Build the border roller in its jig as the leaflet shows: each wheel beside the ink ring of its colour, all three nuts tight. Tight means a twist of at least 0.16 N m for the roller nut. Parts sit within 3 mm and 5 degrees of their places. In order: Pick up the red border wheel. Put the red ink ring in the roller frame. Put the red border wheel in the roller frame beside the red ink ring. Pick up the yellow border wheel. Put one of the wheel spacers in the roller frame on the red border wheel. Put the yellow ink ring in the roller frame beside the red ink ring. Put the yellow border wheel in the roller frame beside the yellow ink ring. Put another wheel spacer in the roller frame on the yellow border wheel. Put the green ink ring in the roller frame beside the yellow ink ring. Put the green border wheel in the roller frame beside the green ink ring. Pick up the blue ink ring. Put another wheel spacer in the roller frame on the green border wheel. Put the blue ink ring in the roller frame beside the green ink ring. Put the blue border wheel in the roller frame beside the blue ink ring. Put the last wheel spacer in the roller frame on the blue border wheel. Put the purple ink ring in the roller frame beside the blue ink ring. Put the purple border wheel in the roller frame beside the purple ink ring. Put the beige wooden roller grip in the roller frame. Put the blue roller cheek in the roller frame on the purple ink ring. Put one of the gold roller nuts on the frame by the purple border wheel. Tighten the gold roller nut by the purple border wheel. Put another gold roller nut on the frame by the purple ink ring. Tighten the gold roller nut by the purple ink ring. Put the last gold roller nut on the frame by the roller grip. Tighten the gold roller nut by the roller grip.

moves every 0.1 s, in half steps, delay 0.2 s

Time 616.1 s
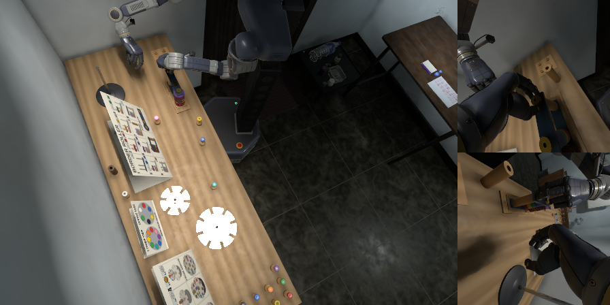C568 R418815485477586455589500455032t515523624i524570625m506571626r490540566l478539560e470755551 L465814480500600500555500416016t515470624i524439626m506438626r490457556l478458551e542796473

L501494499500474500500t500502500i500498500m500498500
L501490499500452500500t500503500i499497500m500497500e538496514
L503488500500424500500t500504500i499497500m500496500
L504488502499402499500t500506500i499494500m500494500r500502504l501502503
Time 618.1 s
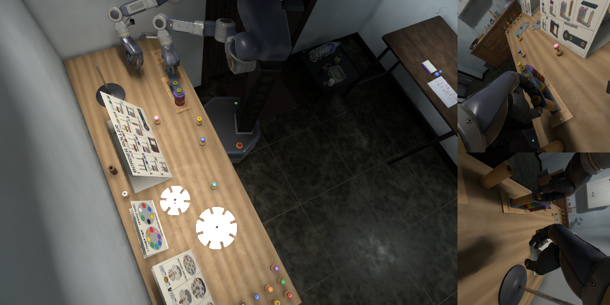C568 R418815485477586455589500455032t515523624i524570625m506571626r490540566l478539560e470755551 L464814480500600500460500592031t514476624i524430626m506430626r490460566l479461560e532763505

hold
hold
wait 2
L501500499500502500500t501495500i500506499m501506499
L501500499500504500500
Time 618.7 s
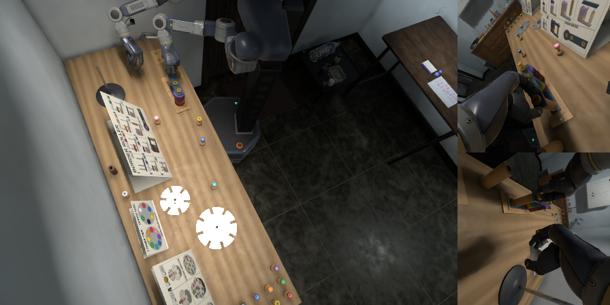C568 R418815485477586455589500455032t515523624i524570625m506571626r490540566l478539560e470755551 L464814480500600500460500592031t514476624i524430626m506430626r490460566l479461560e532763505

L501500499501506501500i500506500m500506500
L503498497501506501500t500496500i500504500m499500500
L501498499500504500500i500504500m500499500
L501500499500508500500t500497500i500501500
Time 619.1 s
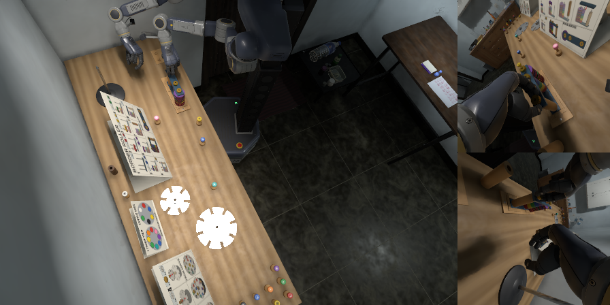C568 R418815485477586455589500455032t515523624i524570625m506571626r490540566l478539560e470755551 L464814480500600500464500593021t515472624i524436625m506435626r490460566l479461560e534763505

L501500499500526500500t500501500m500501500
L501500499500548500500t500496499i499502499m500503499l500500499
L504500499500574500500t500495499i499504499m500504499r500500497l500500497
L504500499500596500500
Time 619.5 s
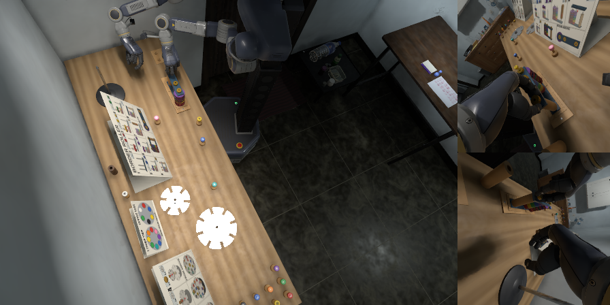C568 R418815485477586455589500455032t515523624i524570625m506571626r490540566l478539560e470755551 L464814480500600500478500598020t515470624i524437626m506434626r490460566l479461560e539766504

L504498499500604500500t500494498m500503499r500500497e585558460
L506500497501606501500t500493498i500504499m500504499r500500497l501499498
L504500496501606501500t499491497i500505498l501499498
L504500496500606500500t499490497i499506498m500505498r500500497l501499498e545550442
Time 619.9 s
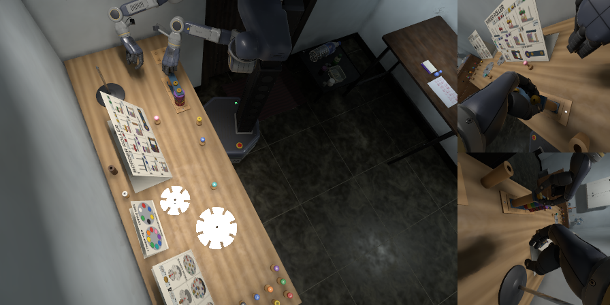C568 R418815485477586455589500455032t515523624i524570625m506571626r490540566l478539560e470755551 L464814481501600500549499587017t516469624i523438625m506435625r490460563l479461557e558778496

L503500494500606500500t499489497r500499497l500500498
L502498493501604501500t499488497m499505498l500500498e498554436
L500498494501604501500i499506498r500499497l500500498
L502498496501606501500l500499498
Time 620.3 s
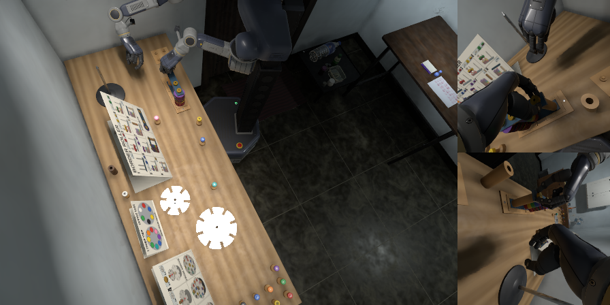C568 R418815485477586455589500455032t515523624i524570625m506571626r490540566l478539560e470755551 L465814481501600500597499524016t517469624i523438625m507436625r490459559l479460554e564789483

L500498494501606501500m500505498r500499498
L500500494501604501500
L502500496503590500500
L503500497501568499500t498488496r499499499l500500499e433488521
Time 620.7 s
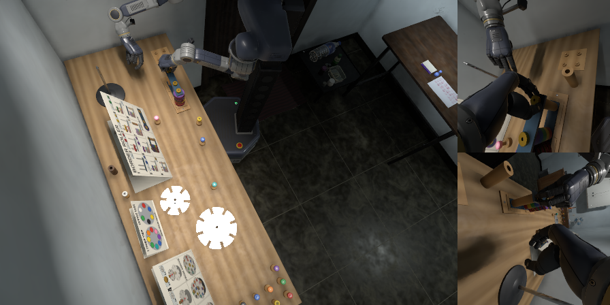C568 R418815485477586455589500455032t515523624i524570625m506571626r490540566l478539560e470755551 L464814480500600499589499455016t516468624i523438625m506436625r490459557l478459552e555797473

L501500499501538499500
hold
hold
L501498499500496500500t499491497i500504499m500504498
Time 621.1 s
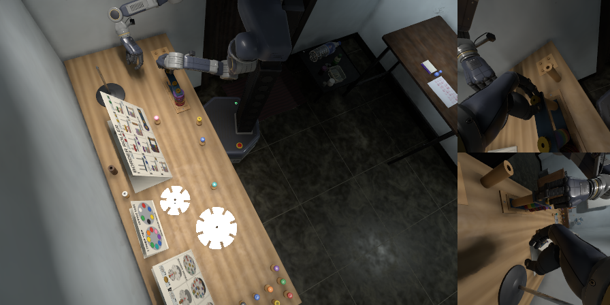C568 R418815485477586455589500455032t515523624i524570625m506571626r490540566l478539560e470755551 L464814480500600499555500417016t516468624i523439625m506436625r490458556l478459551e542796474

L501498499500492500500t500497500i500501500m500501500
L503494500500474500500t500501500i500499500m500499500
L503490500500452500500t500502500i500498500m500498500e541494512
L504488499500424500500t500503500i500497500m500497500e563488521
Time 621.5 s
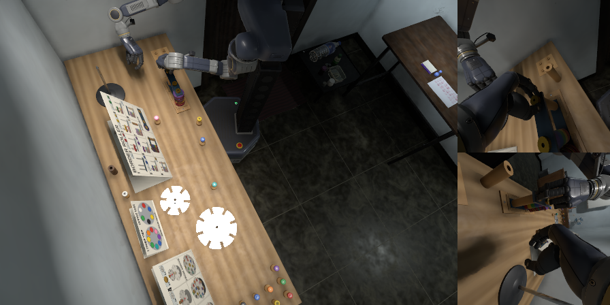C568 R418815485477586455589500455032t515523624i524570625m506571626r490540566l478539560e470755551 L464814480500600500557500418016t515469624i524438625m506436625r489458556l478459551e542796474

L504488499500402500500t500503500i500496500m500496500
L503492500500394500500t500505500i500495500r500501504l501501504
L503496500500394500500r500501503l500501503
L501500501499394499500m500499500r500502507l501502506e539438562
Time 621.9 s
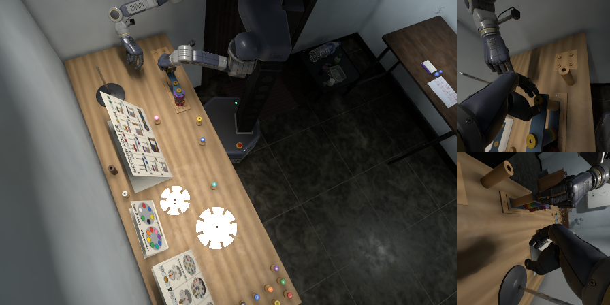C568 R418815485477586455589500455032t515523624i524570625m506571626r490540566l478539560e470755551 L465812480501600501595499470024t515473624i524434625m506432625r489458556l478459551e559791481

L501500501497392500500i500499500r500500504l500501503
L501498501497392500500r500500503l500500503e483442559
L500496503497392500500i500499500r500500502l500500502e453464543
L499498501497392500500l501501502e428480531
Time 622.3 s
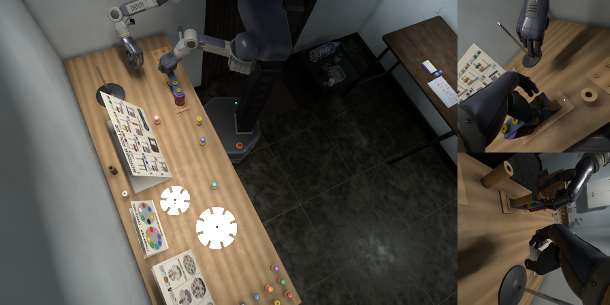C568 R418815485477586455589500455032t515523624i524570625m506571626r490540566l478539560e470755551 L465812480501600501587499550030t515476624i524431625m506430625r490459562l478461557e563778494

L499500499499392499500r500500502l501501502e411482525
L500504497499392499500r500500502
L502508496499394499500
L501510499500410500500
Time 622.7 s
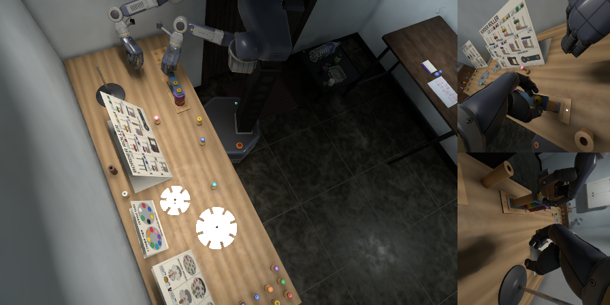C568 R418815485477586455589500455032t515523624i524570625m506571626r490540566l478539560e470755551 L465812481500600501532499595031t515476624i524430625m506430625r490459564l478461559e551774499

L501508499500432500500
L503504497501462499500
hold
L503500497
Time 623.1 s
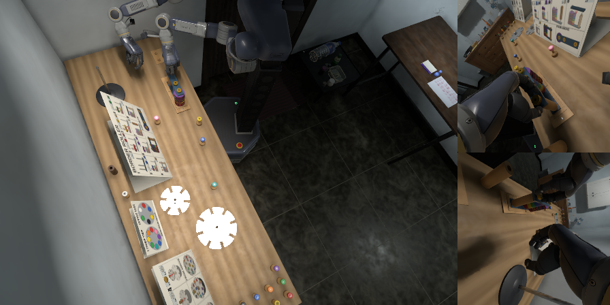C568 R418815485477586455589500455032t515523624i524570625m506571626r490540566l478539560e470755551 L464814481500600500465500594031t515476624i524430625m506430625r490459566l479461559e534765504

hold
hold
hold
hold
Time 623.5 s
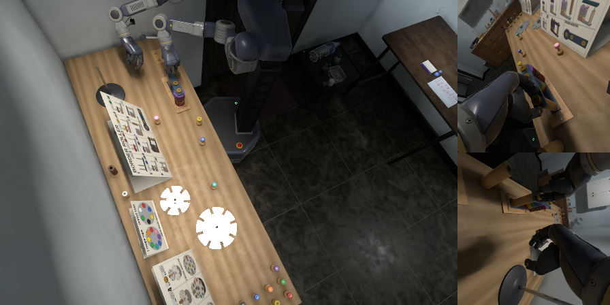C568 R418815485477586455589500455032t515523624i524570625m506571626r490540566l478539560e470755551 L464814480501600501461500592031t515476624i524430625m506430625r490459566l479461559e532764504

L501498499500502500500t500496500i500503500m500504500
L501498499500504500500t500495500i500504500
L501500499500506500500i500504500m500504500
L501500499501506501500t500496500i500504500m500505500
L501500499501504501500t500496500i500504500
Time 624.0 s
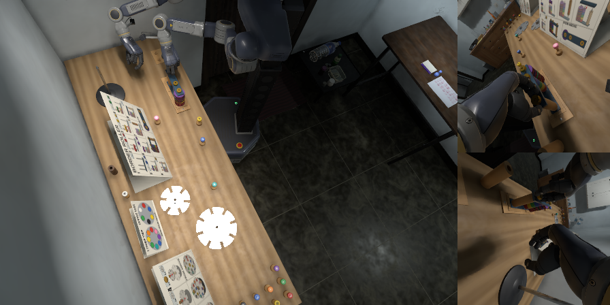C568 R418815485477586455589500455032t515523624i524570625m506571626r490540566l478539560e470755551 L464814480501600500463500593023t515472624i524433625m506434625r490459566l479461559e533765504

L501500499500506500500t500496500i500504500m501500500
L501498499500518500500t500501500i500502500m500499500
L501498499499532501500t500495499m500503499
L501500499499548501500t501490497i499503499m500507498r500500497l501499498e541532489
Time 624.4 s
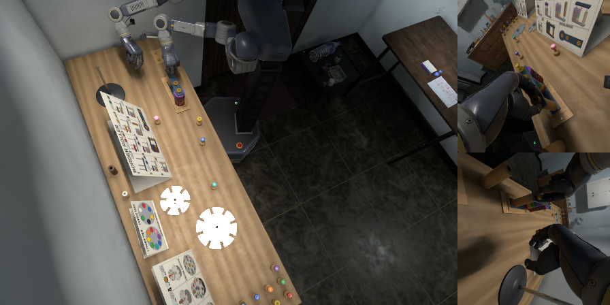C568 R418815485477586455589500455032t515523624i524570625m506571626r490540566l478539560e470755551 L464814480501600501471500596020t515470625i524436625m506435626r490459566l479461559e535766503

L504500499500560500500
L503498497501566501500i499504499m500508498l501500497
L503498497501568501500t499491498r500500497l501500497
L503498497500568500500
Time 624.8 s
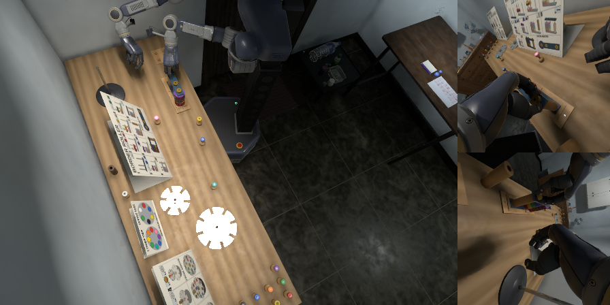C568 R418815485477586455589500455032t515523624i524570625m506571626r490540566l478539560e470755551 L464814480500600501514499599017t517469624i524437625m506436626r490459563l479461557e547773500

L501498499500566500500t498490497r500500497l500500498
L501500499500566500500r500499497l500500498e540538461
L501500499500568500500
L503500497500568500500r500499497l500499498
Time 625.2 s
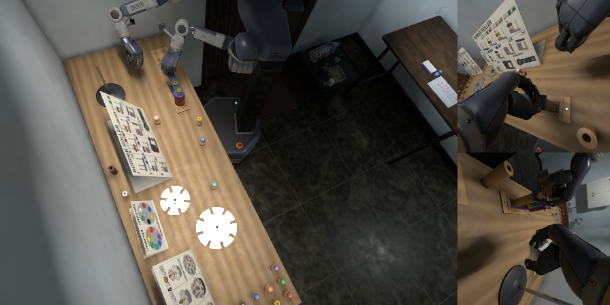C568 R418815485477586455589500455032t515523624i524570625m506571626r490540566l478539560e470755551 L464814480501600500561499579017t516469624i524438625m506437626r490459560l479461554e558781493

L503500497501568501500
L503498497501566501500t499489497r500499498l500499498e512536454
L503498497500566500500t499487496m500507497l500499499
L503498497500568500500t499486496i499504499r500499499
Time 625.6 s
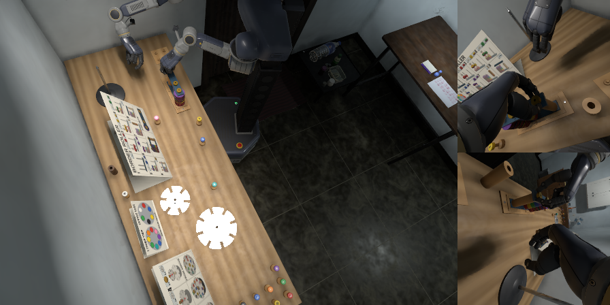C568 R418815485477586455589500455032t515523624i524570625m506571626r490540566l478539560e470755551 L465814480501600501590499543017t516470624i524438625m506437626r490458557l478460552e562786486

L503498497500568500500m500508497l500499499
L503500497500568500500e472534452
L503500497500568500500t498486496
L503500497500566500500
